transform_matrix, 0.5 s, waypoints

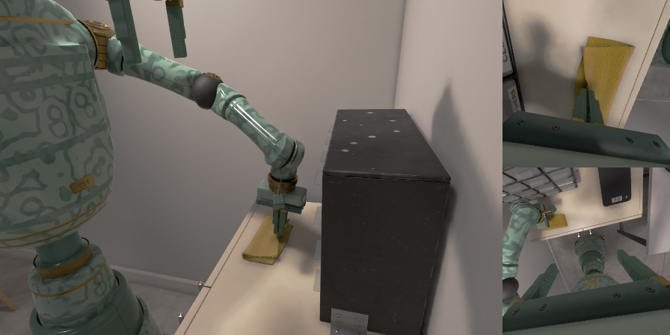R 411 -23 473, 0 0 -100, 0 -100 0, 110. L 528 186 37, -10 1 -100, -99 10 10, 3. Camera 685 -427 474, -31 87 -38, 95 31 -8
right matrix: 1.000 0.000 -0.001 0.411 0.000 -1.000 0.000 -0.023 -0.001 0.000 -1.000 0.473; gripper: 0.110
left matrix: -0.104 -0.990 -0.096 0.528 -0.995 0.103 0.015 0.186 -0.005 0.097 -0.995 0.037; gripper: 0.003

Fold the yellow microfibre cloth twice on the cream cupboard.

left matrix: -0.104 -0.990 -0.090 0.531 -0.995 0.103 0.018 0.185 -0.008 0.092 -0.996 0.031; gripper: 0.000
